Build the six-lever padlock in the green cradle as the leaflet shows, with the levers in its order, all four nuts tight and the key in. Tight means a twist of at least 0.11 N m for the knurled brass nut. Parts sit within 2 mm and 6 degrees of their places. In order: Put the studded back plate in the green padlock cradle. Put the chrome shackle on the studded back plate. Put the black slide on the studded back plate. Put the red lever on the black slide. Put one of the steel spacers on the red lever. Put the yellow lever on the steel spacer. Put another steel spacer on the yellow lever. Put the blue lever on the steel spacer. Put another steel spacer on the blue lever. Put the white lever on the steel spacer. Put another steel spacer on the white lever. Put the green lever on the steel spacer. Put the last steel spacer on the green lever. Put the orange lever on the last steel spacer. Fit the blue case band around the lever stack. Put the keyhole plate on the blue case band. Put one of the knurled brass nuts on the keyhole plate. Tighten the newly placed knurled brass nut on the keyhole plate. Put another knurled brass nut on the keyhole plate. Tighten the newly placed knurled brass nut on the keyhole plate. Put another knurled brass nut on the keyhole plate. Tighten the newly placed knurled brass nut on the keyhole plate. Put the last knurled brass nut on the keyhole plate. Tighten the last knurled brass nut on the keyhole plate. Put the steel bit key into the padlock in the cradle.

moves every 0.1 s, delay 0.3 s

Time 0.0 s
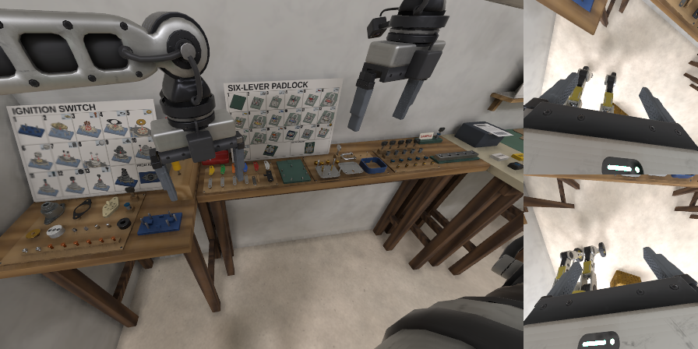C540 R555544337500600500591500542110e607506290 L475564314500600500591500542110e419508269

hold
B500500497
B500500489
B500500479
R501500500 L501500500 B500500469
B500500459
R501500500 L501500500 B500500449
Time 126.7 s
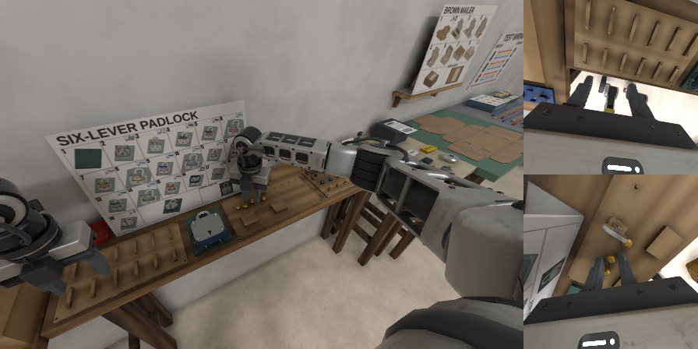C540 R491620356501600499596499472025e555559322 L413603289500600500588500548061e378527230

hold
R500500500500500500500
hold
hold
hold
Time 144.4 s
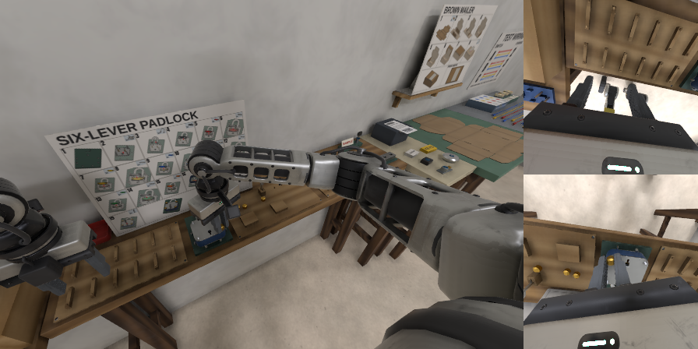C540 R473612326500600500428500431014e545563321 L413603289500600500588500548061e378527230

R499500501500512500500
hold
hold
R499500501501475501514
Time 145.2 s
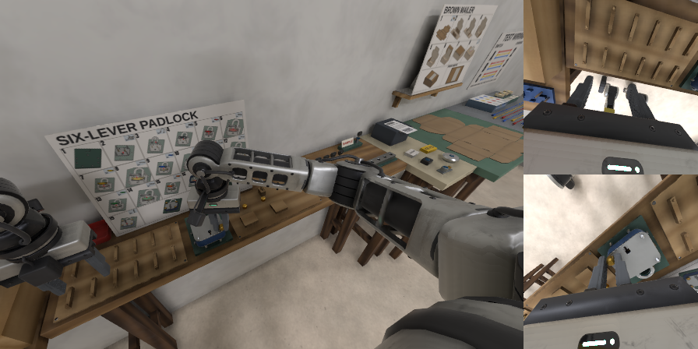C540 R473612326500600500401500486027e544566319 L413603289500600500588500548061e378527230

R500500500500440500500
R500500500500440500500
R500499500500441500500
R500500500500441500500
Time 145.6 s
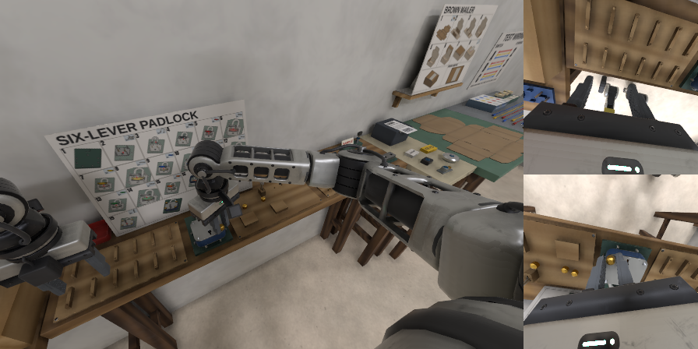C540 R473612326500600500449500414020e545561322 L413603289500600500588500548061e378527230

R500500500500441500500
R500500501500441500500
R500500500500441500500
R500500500500441500500
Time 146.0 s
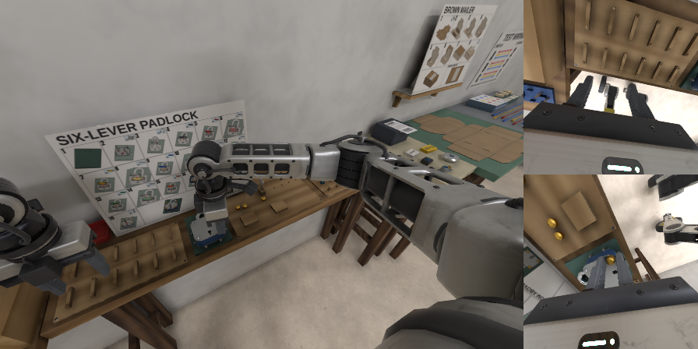C540 R473612326500600500536500407020e545557323 L413603289500600500588500548061e378527230

R500500500499441500500
R500500500500441500500
R500500500500440500500
R500500500500440500500
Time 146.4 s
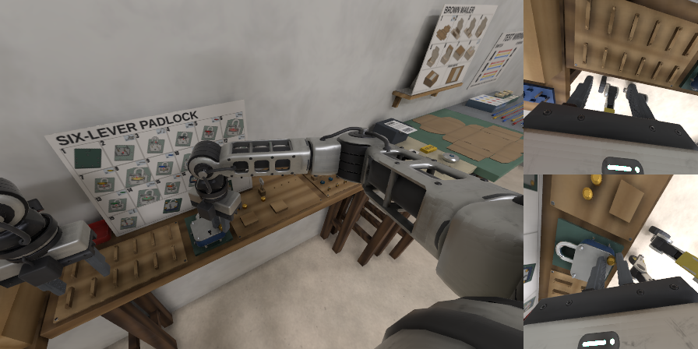C540 R473612326500600500595500469020e545553324 L413603289500600500588500548061e378527230

R500499500500449500488
R500500500500491500500
R500500500500535500500
R500500500500555500500e500509498
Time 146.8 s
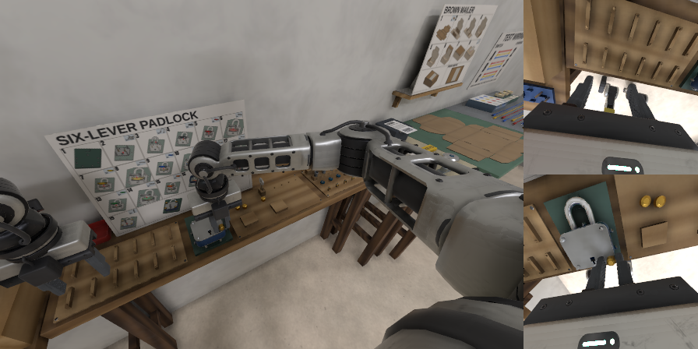C540 R473612326500600500583500556020e545550325 L413603289500600500588500548061e378527230

R500500500500559500500
R499500500500560500500
R499500500500560500500
R499500500500559500500
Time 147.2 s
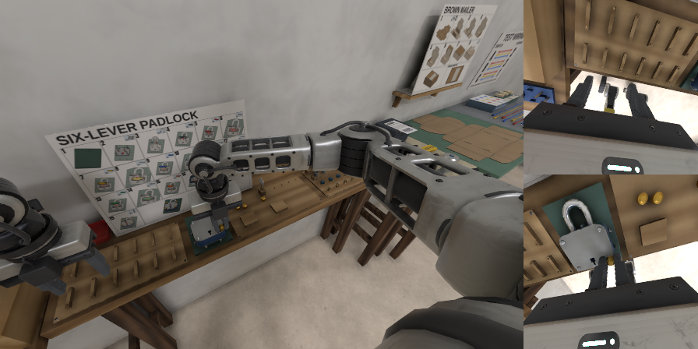C540 R473612326500600500595500530014e545552325 L413603289500600500588500548061e378527230

R499500500500559500500
R499500500500559500500
R499500500500559500500
R499500500500559501500
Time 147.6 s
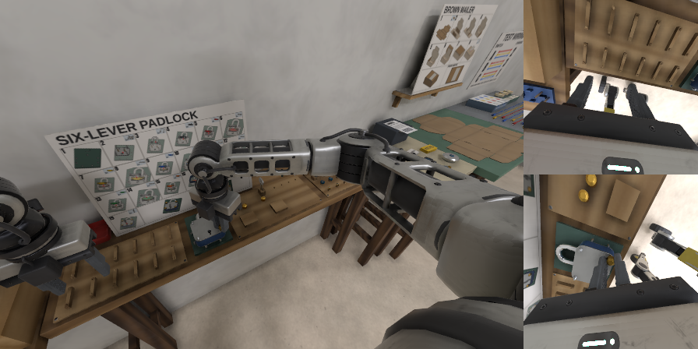C540 R473612326500600500583500444014e545555324 L413603289500600500588500548061e378526230

R499500500500559501500
R499500500500560500500
R499500501500560500500e498514494
R499500501500559500500
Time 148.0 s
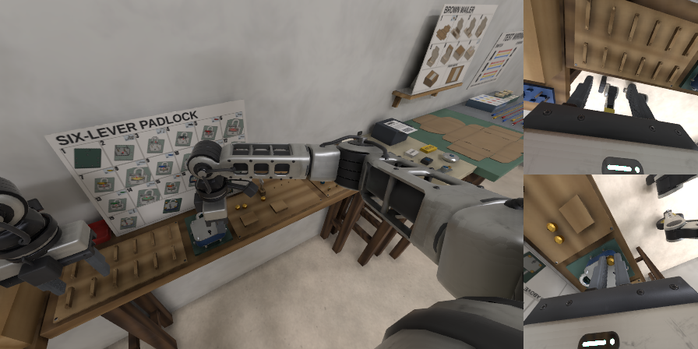C540 R473612326500600500509500400014e545558323 L413603289500600500588500548061e378526230

R499500501501559500500
R499500501501559500500
R499500501500551500515
R499500501500510500506
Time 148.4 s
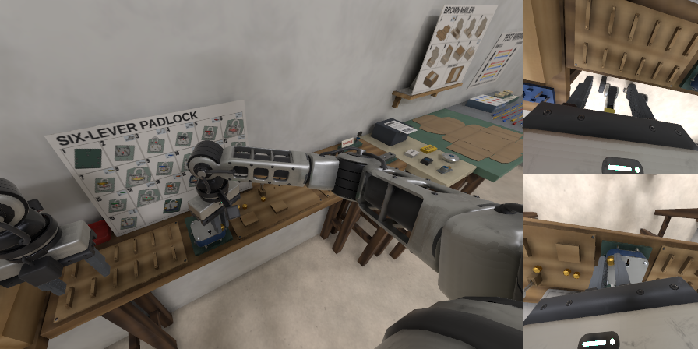C540 R473612326500600500427500431014e545564321 L413603289500600500588500548061e378527230

R500500500500465500500
R500500500501445501500
R500500500500441501500
R500500500500441500500
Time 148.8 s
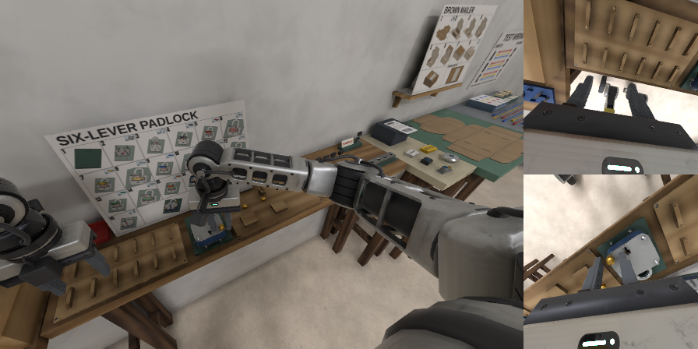C540 R473612326500600500402500483021e544567319 L413603289500600500588500548061e378527230

R500500500500441500500
R500500500500440500500
R500500500500440500500
R501500500500441500500
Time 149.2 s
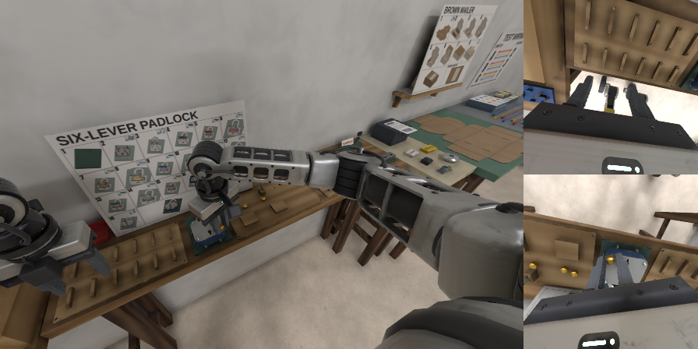C540 R473612326500600500449500414020e545562321 L413603289500600500588500548061e378527230

R500500500500441500500
R500500500500441500500
R500500500500441500500
R500499500500441500500
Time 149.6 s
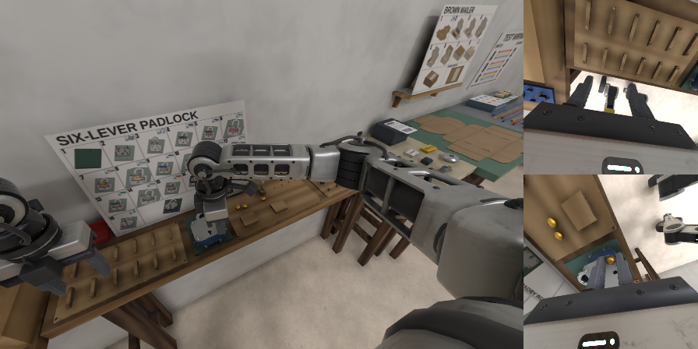C540 R473612326500600500536500407020e545557323 L413603289500600500588500548061e378527230

R500499500500441500500
R500500500500441500500
R500500500500441500500
R500500500500440500500
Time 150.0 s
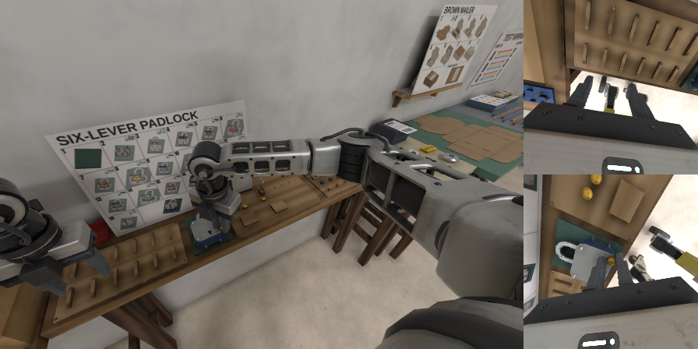C540 R473612326500600500595500469020e545554324 L413603289500600500588500548061e378527230

R500500500500448500488
R500500500500491500500
R500500500500535500500
R499500500500555500500
